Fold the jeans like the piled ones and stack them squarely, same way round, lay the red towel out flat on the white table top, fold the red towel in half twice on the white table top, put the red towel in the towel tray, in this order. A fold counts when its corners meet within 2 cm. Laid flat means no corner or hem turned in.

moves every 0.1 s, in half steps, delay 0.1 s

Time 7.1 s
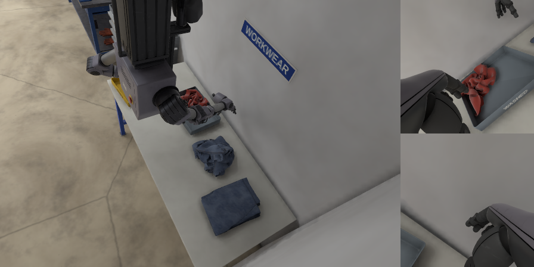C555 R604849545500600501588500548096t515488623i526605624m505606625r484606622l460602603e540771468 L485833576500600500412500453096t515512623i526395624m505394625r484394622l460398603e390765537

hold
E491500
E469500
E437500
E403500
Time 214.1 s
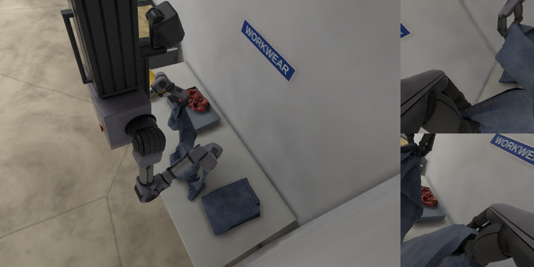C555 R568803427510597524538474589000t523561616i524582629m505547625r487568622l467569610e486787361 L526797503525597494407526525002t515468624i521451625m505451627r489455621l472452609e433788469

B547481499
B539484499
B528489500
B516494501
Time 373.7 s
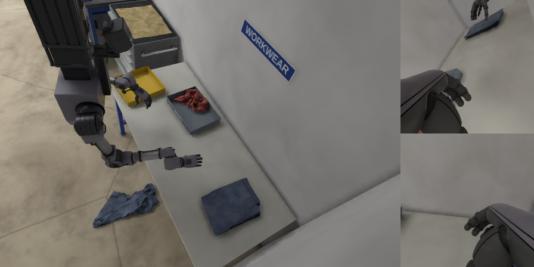C555 R543860447523584549595469508083t515498624i525596626m505596625r485596622l462595607e430828421 L449861551505600498407505536062t515492624i524414625m505414625r486414621l464414609e348802567

L502500502 B438459539
B438458538
B438458538
B440460537
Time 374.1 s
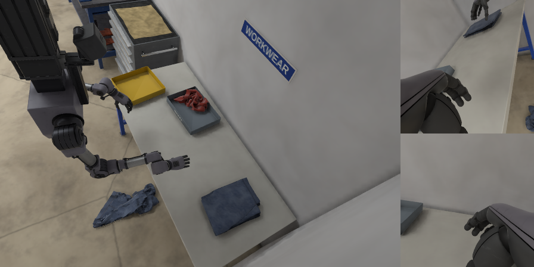C555 R522860443518584551593468519083t515498624i525596626m505596625r485596622l462595607e413828404 L417861535505600499403506526062t515492624i524414625m505414625r486414621l464414609e315802541

B442462536
B443462535
B448465532
B451468531
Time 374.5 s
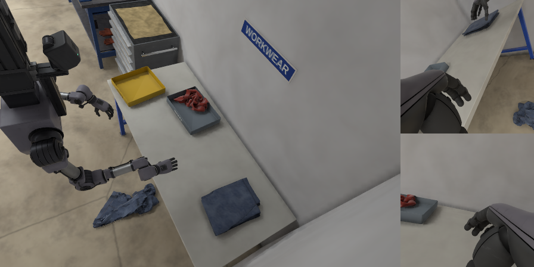C555 R503860436512584553591469529083t515498624i525596626m505596625r485596622l462595607e398828386 L389861517505600499401505515062t515492624i524414625m505414625r486414621l464414609e287802511

B456471528
B459474525
B465478521
B471481517
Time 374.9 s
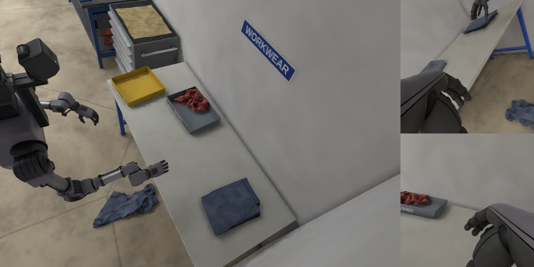C555 R489860430508584554588469536083t515498624i525596626m505596625r485596622l462595607e388828371 L369861501506600500400506508062t515492624i524414625m505414625r486414621l464414609e267802487

B476485514
B482489511
B489493507
hold
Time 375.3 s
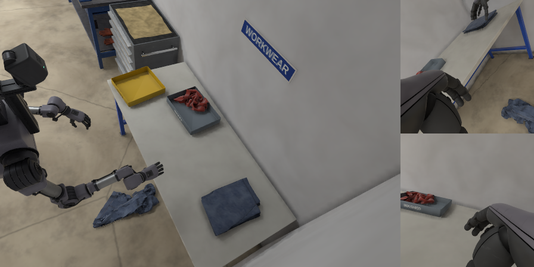C555 R483860426506584554587469539083t515498624i525596626m505596625r485596622l462595607e383828363 L359861493505600500400505504062t515492624i524414625m505414625r486414621l464414609e257803473

hold
hold
hold
hold
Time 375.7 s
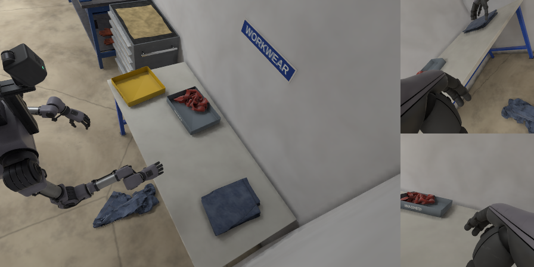C555 R483859427506584554586468539083t515498624i525596626m505596625r485596622l462595607e383828362 L359861493505600500400505504062t515492624i524414625m505414625r486414621l464414609e256803471

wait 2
B500501498
B500505491
B499511480
B499517468
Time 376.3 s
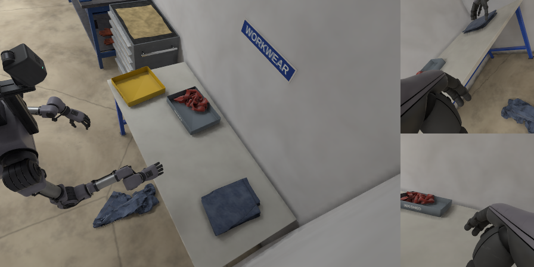C555 R483860425507584554587468538083t515498624i525596626m505596625r485596622l462595607e382828362 L360861493505600500400505504062t515492624i524414625m505414625r486414621l464414609e256803472

B499522458
B499528447
B498533438
B498537431
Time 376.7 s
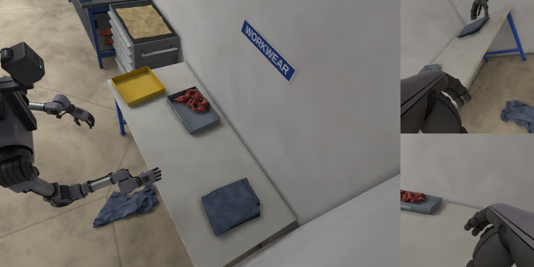C555 R481859415513584553591468528083t515498624i525596626m505596625r485596622l462595607e373828364 L367861497505600499401505516062t515492624i524414625m505414625r486414621l464414609e261803488

B499539425
B499541422
B499543418
B499544417
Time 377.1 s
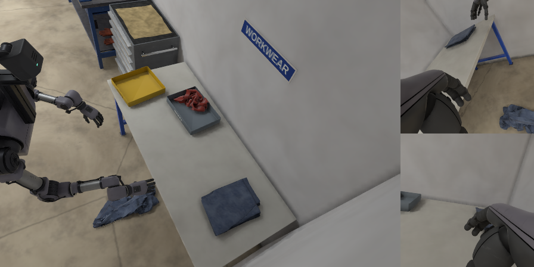C555 R474859398524584549595468508083t515498624i525596626m505596625r485596622l462595607e358828370 L379861502505600498407505536062t515492624i524414625m505414625r486414621l464414609e275803515

B499543419
B499542420
B499539427
B499536432
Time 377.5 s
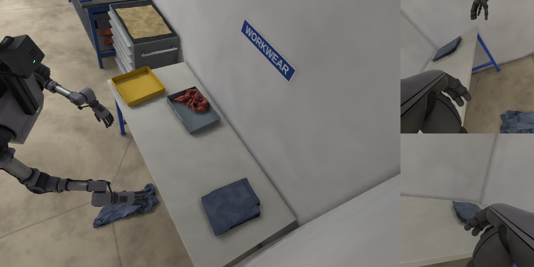C555 R460860379536584541593468483083t515498624i525596626m505596625r485596622l462595607e340828384 L397861504504600497420505560062t515492624i524414625m505414625r486414621l464414609e302803547

B499532439
B499528446
B499523456
B499516468
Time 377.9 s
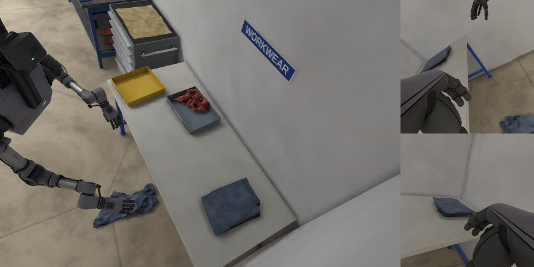C555 R450860370542584535590468469083t515498624i525596626m505596625r485596622l462595607e333828392 L407861503504600496430505572062t515492624i524414625m505414625r486414621l464414609e317803559

B499511478
B499505490
hold
hold
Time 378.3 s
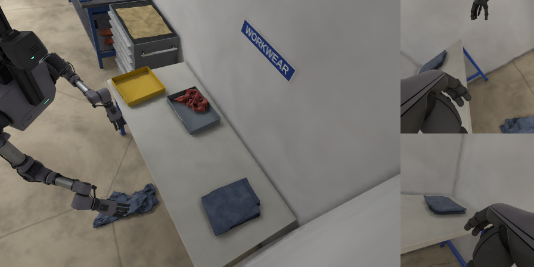C555 R445860366544584532587468462083t515498624i525596626m505596625r485596622l462595607e330828396 L411861502504600496435505576062t515492624i524414625m505414625r486414621l464414609e326803564

hold
hold
R472514505496492501500t500499500m500501500r500501500l500501500 L493514498500502500500
R444528510491486503500t500495500i500504500m500505500r500504500l499503498 L486528496500506500500t500504500i500496500m500496500r500496500l500499501
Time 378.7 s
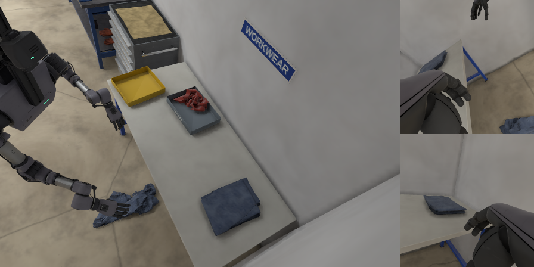C555 R445860366544584532587468463083t515498624i525596626m505596625r485596622l462595607e330828396 L411861502504600496435505576062t515492624i524414625m505414625r486414621l464414609e326803564

R428538512489484506500i500505500m500505500r500505500l499504498 L481536494500508500500t500507500i501493500m500493500r499493500l499497500
R430536513491482505500 L484534495500508500500t500510500i501490500m500490500r499490500l499494499
R432534510489482506500 L485534494500506500500t500511500i501490500m500489500r499490500l498490496
R430534511489482506500 L481534494500506500500t500509500i501492500m500492500r499492500
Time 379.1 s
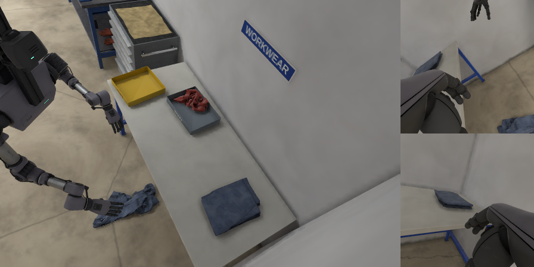C555 R432866369538587531592469474093t515493624i525601626m505601625r484601622l462596606e319829396 L408867501503600496439505579076t515498624i525407625m505407625r485407622l463410609e322806559

R430536513489482506500 L482536496500508500500m500495500
R433536514491482505500 L482534498500508500500l499497498
R432536512491482505500 L484534497500508500500r500499500
R432534510489482506500 L484534497500506500500
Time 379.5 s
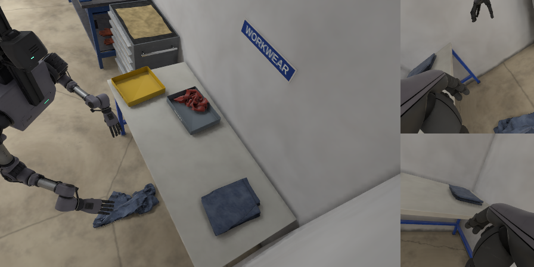C555 R418874371531591528595471489093t515493624i525601626m505601625r484601622l461597606e307829395 L405874500503600495443506582093t515507624i525399625m505399626r484399622l462404606e319808554

R430536513489482506500 L484534495500506500500
R431536515491482505500 L484534495500508500500
R429536515491482505500 L485536494500508500500
R429536514489482506500 L484536495500506500500
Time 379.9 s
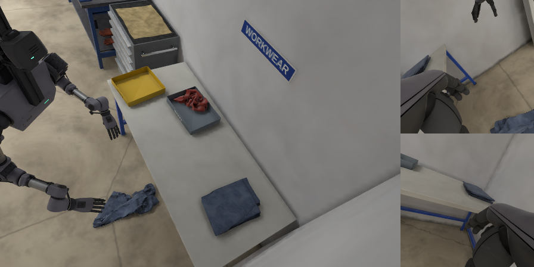C555 R403881374524594524597474503093t515493624i525601626m505601625r484601622l461597606e296828394 L401882499503600495448506585093t515507624i525399625m505399626r484399622l462405607e317810550

R430534513489482506500 L484536495500506500500
R433534514491484505500 L484534497500508500500
R432534512489482506500 L484534497500508500500
R432534512489482506500 L482534496500506500500
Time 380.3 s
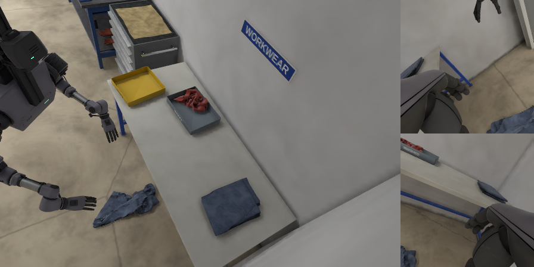C555 R388889377518596520596479517093t515493624i525601626m505601625r484601622l461597606e286825394 L398889498503600495452506588093t515507624i525399625m505399626r484399622l462405607e316812546

R432534512489484506500 L484532495500506500500
R429536515489484506500 L484534495500508500500
R431536515491482505500 L484534495500508500500
R430536513491482505500 L484534495500508500500
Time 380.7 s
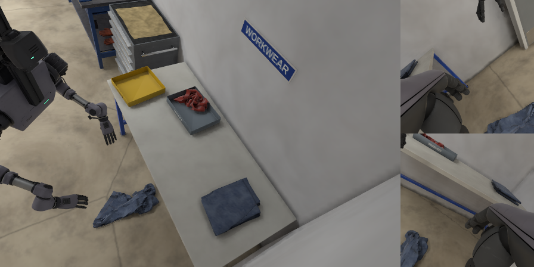C555 R374896380512598513594484531093t515493624i525601626m505601625r484601622l461597606e277822395 L394896498503600495457506590093t515507624i525399625m505399626r484399622l462405607e315813542

R432534510489482504500 L484532495500506500500
R430534511489482504500 L482534496501506502500
R430534513489482506500 L482534496501508502500
R437532513491484505500 L486530496500508500500
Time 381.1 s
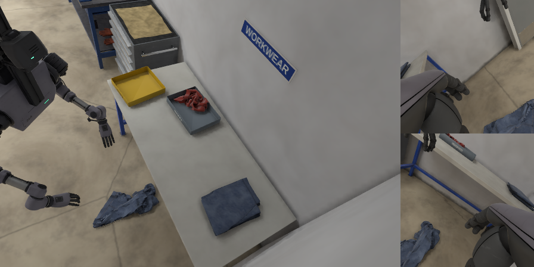C555 R359903382508599507589490544093t515493624i525601626m505601625r484601622l461597606e270818395 L390904497502600495461506592093t515507624i525399625m505399626r484399622l462405607e315815539

R461520509495490504500 L491518499
L496508499
hold
hold
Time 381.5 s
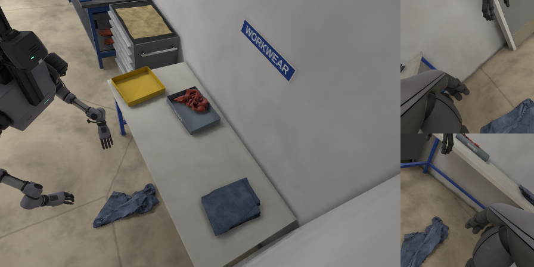C555 R350908384505600503586494551093t515493624i525601626m505601625r484601622l461597606e267816397 L388908496502600495465506593093t515507624i525399625m505399626r484399622l462405607e316816537

R501500502
hold
R500502500
R500506500 L500506500
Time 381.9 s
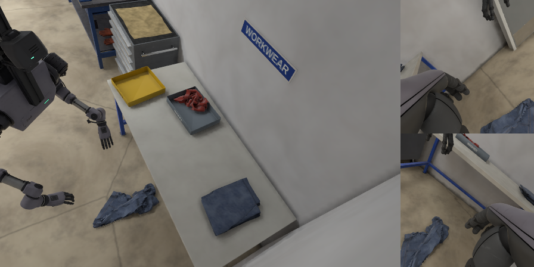C555 R350908384504600503586495551093t515493624i525601626m505601625r484601622l461597606e267816397 L388908496502600495465506593093t515507624i525399625m505399626r484399622l462405607e316816537

R500512500e498512501 L500512500e500512500
R500520500e498522501 L500520500e498522501
R500526500e498530501 L500526500e496528501
R500532500e498534501 L500532500e498534501
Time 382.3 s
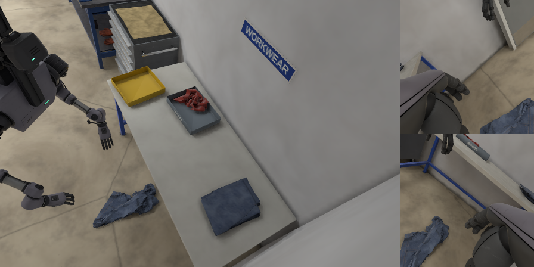C555 R350910384504600503586495551093t515493624i525601626m505601625r484601622l461597606e267819397 L388910496502600495465506593093t515507624i525399625m505399626r484399622l462405607e316819537

R500538500e498540501 L500538500e498540501
R500544500e500542500 L500544500e500542500
R500552500e503546501 L498552501e503546497
R500554500e504546501 L500554500e503548497
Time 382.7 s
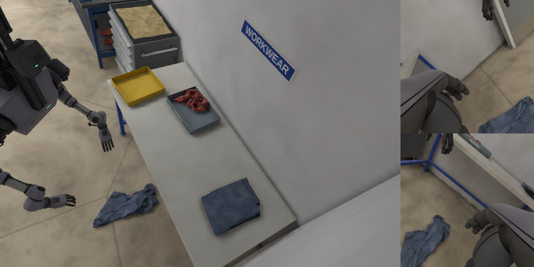C555 R350918384504600503586495551093t515493624i525601626m505601625r484601622l461597606e267827397 L388918496502600495465506593093t515507624i525399625m505399626r484399622l462405607e316827537

R500548500e503544501 L502548499e501544497
R500544500e503542501 L502544499e501544497
R500544500e501542502 L500544500e500542500
R500540500e498542501 L500540500e498542501
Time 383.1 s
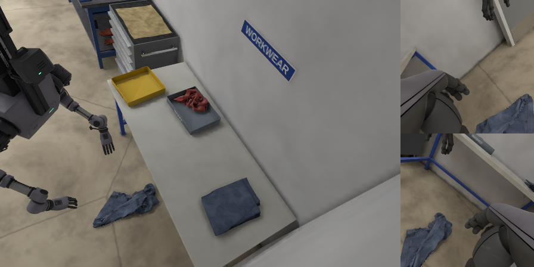C555 R350929384504600503586495551093t515493624i525601626m505601625r484601622l461597606e268836397 L388929496502600495465506593093t515507624i525399625m505399626r484399622l462405607e317836536

R500540500e498542501 L500540500e498542501
R500542500e500544500 L500542500e500542500
R500542500e500542500 L500542500e500542500
R502542499e500542500 L500542500e500542500
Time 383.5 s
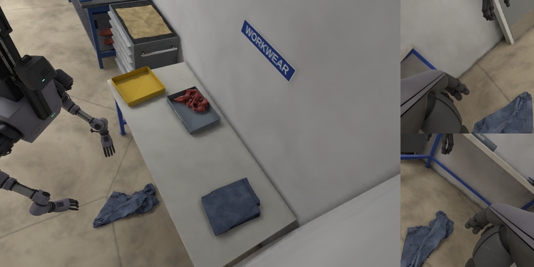C555 R350938384504600503586495551093t515493624i525601626m505601625r484601622l461597606e268845397 L388938496502600495465506593093t515507624i525399625m505399626r484399622l462405607e317845536

R500542500e500542500 L500542500e500542500
R500540500e498542501 L500540500e498542501
R500542500e498542501 L500542500e500542500
R500544500e500544500 L499544503e500544500
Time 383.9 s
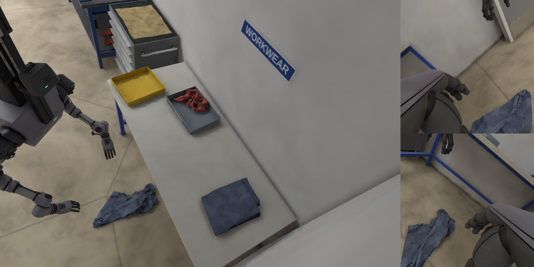C555 R350946384504600503586495551093t515493624i525601626m505601625r484601622l461597606e268854397 L388946496502600495465506593093t515507624i525399625m505399626r484399622l462405607e317854536

R500544500e500544500 L500544500e500544500
R500544500e500542500 L500544500e499544498
R499544498e500544500 L500544500e499544498
R500540500e498542501 L500540500e500542500
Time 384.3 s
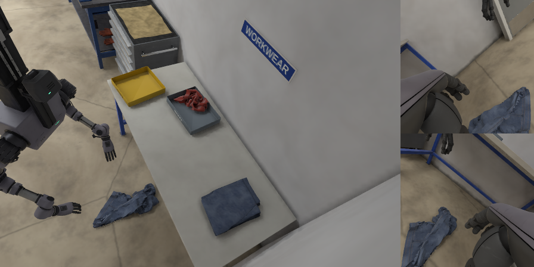C555 R350956384504600503586495551093t515493624i525601626m505601625r484601622l461597606e268863397 L388956496502600495465506593093t515507624i525399625m505399626r484399622l462405607e317863536

R500540500e498542501 L500540500e498542501
R500546500e501544502 L500546500e499544498
R500544500e500544500 L500544500e500544500
R500542500e498542501 L502542499e500542500
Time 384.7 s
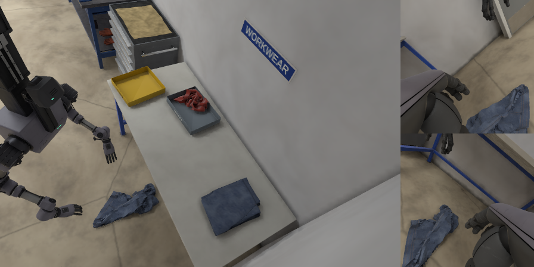C555 R350965384504600503586495551093t515493624i525601626m505601625r484601622l461597606e268872397 L388965496502600495465506593093t515507624i525399625m505399626r484399622l462405607e317872536

R500542500e500542500 L500542500e500542500
R500542500e500542500 L500542500e500542500
R500542500e501542502 L500542500e500542500
R500542500e498542501 L500542500e500542500
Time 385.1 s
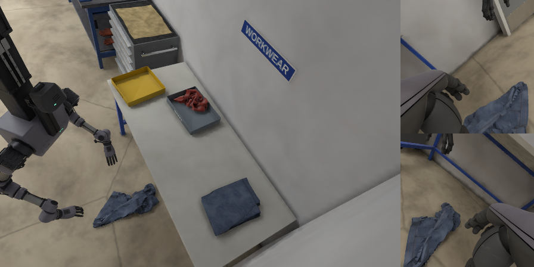C555 R350974384504600503586495551093t515493624i525601626m505601625r484601622l461597606e268881397 L388974496502600495465506593093t515507624i525399625m505399626r484399622l462405607e317881536

R500542500e500542500 L500542500e500542500
R500542500e500542500 L500544500e500542500
R500542500e500542500 L500542500e500542500
R500542500e498542501 L500542500e498542501
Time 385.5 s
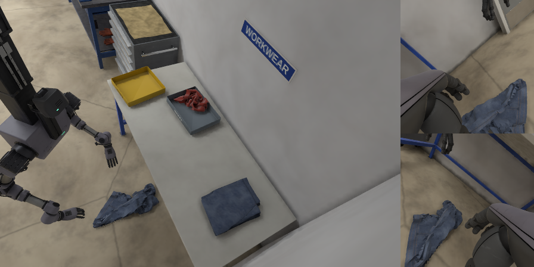C555 R350983384504600503586495551093t515493624i525601626m505601625r484601622l461597606e268890397 L388983496502600495465506593093t515507624i525399625m505399626r484399622l462405607e317890536

R500542500e500542500 L500542500e498542501
R500544500e500544500 L500544500e500544500
R500542500e498544501 L500542500e498542501
R500544500e500544500 L500544500e500544500
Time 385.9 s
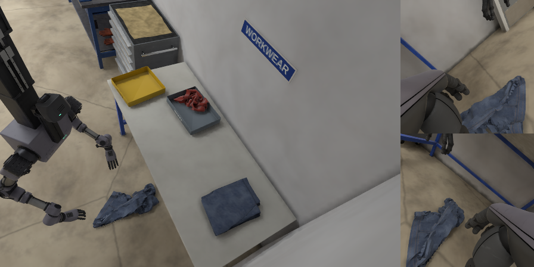C555 R350992384504600503586495551093t515493624i525601626m505601625r484601622l461597606e268899397 L388992496502600495465506593093t515507624i525399625m505399626r484399622l462405607e317899536

R500542500e500542500 L500540500e500542500
R500542500e500542500 L500542500e500542500
R500540500e498542501 L500540500e498542501
R500534500e496540501 L500536500e497540503
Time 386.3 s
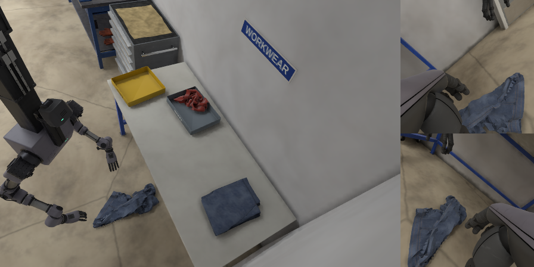C555 R350999384504600503586495551093t515493624i525601626m505601625r484601622l461597606e268908397 L388999496502600495465506593093t515507624i525399625m505399626r484399622l462405607e317908537

R500530500e494536500 L500528500e495536504
R500522500e496526499 L500522500e497526503
R500514500 L500516500
R500508500
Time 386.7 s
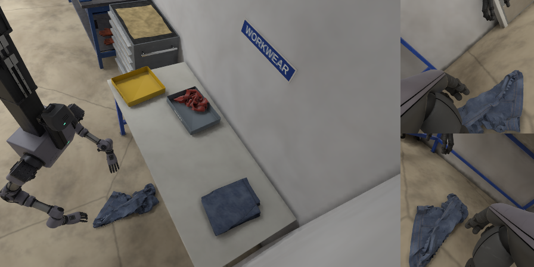C555 R350999384504600503586495551093t515493624i525601626m505601625r484601622l461597606e267915397 L388999496502600495465506593093t515507624i525399625m505399626r484399622l462405607e316915537

L500504500
hold
hold
hold
R500504500e498506501 L500504500e498506501
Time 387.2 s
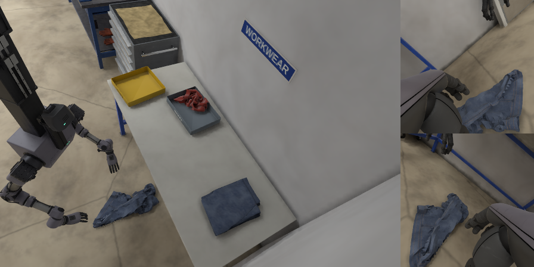C555 R350999384504600503586495551093t515493624i525601626m505601625r484601622l461597606e267916397 L388999496502600495465506593093t515507624i525399625m505399626r484399622l462405607e316916537

R500512500e498514501 L500510500e498514501
R500522500e498524501 L500520500e498524501
R500532500e498532501 L500532500e498534501
R500540500e500540500 L500542500e500542500
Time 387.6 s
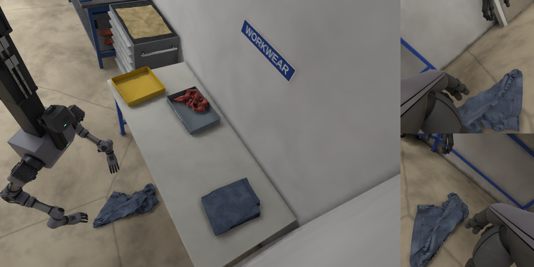C555 R350999384504600503586495551093t515493624i525601626m505601625r484601622l461597606e267918397 L388999496502600495465506593093t515507624i525399625m505399626r484399622l462405607e316919537

R500550500e503544501 L500550500e503546497
R500556500e506546500 L500556500e504546494
R500550500e504544501 L500550500e503546497
R502542499e500542500 L502544499e500542500
